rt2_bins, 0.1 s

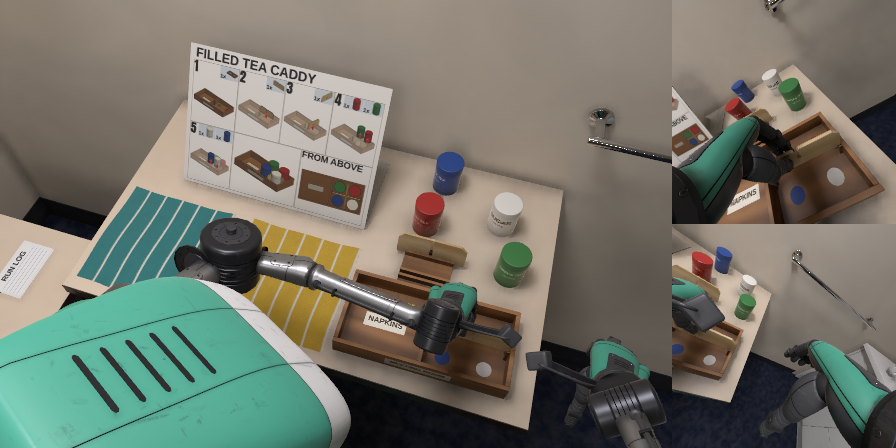R 429 -343 196, 0 0 -100, 100 0 0, 96, tips 15 -12 123, 21 106 124, 4 106 125, -13 107 122, -28 104 102. L 487 -148 79, 6 -18 -98, -97 -23 -1, 1, tips 15 -40 125, 24 -56 126, 6 -56 126, -10 -42 57, -22 -41 52. Base. Camera -27 -194 1072, 49 29 -82, 51 -86 0

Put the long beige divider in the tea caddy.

0 128 128 128 128 128 128 0 128 128 128 128 128 128 128 128 128 128 128 128 128 128 128 128 128 127 127 128 128 255 128 128 128 128 128 128 128 128 128 128 128 128 128 128 128 128 128 128
